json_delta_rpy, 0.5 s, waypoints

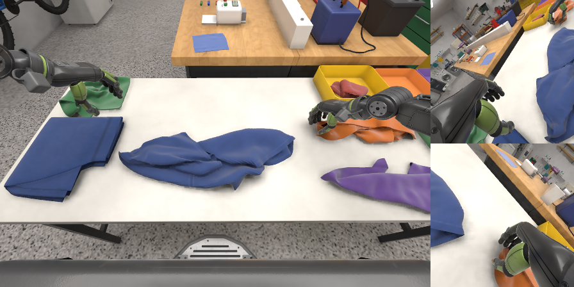R 516 -364 42, 0 0 -100, 94 34 0, 33, tips 15 23 124, 21 71 125, 4 71 125, -12 70 121, -27 69 109. L 468 293 198, 8 -6 -100, -82 57 -10, 60, tips 15 -9 124, 21 -84 125, 4 -84 125, -13 -85 122, -27 -86 110. Base. Head 0 55. Camera 94 0 538, 57 0 -82, 0 -100 0

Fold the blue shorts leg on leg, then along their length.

{"right": {"position": {"x": -51.3, "y": 29.8, "z": 87.2}, "rotation": {"roll": 0.8, "pitch": -2.7, "yaw": 7.4}, "grip": 0.47, "thumb": {"thumb_x": 0.1, "thumb_y": -5.9, "thumb_z": -0.1}, "index": {"index_x": 0.0, "index_y": 6.0, "index_z": 0.0}, "middle": {"middle_x": 0.0, "middle_y": 6.0, "middle_z": 0.0}, "ring": {"ring_x": -0.2, "ring_y": 8.1, "ring_z": 0.1}, "little": {"little_x": -0.9, "little_y": 11.0, "little_z": 0.1}}, "left": {"position": {"x": -0.2, "y": 0.4, "z": 0.1}, "rotation": {"roll": -0.1, "pitch": 0.0, "yaw": 0.0}, "grip": 0.63, "thumb": {"thumb_x": 0.1, "thumb_y": 0.6, "thumb_z": 0.2}, "index": {"index_x": 0.0, "index_y": 0.2, "index_z": -0.1}, "middle": {"middle_x": 0.0, "middle_y": -0.2, "middle_z": 0.0}, "ring": {"ring_x": 0.0, "ring_y": -0.1, "ring_z": 0.1}, "little": {"little_x": -0.1, "little_y": -0.4, "little_z": 0.0}}}
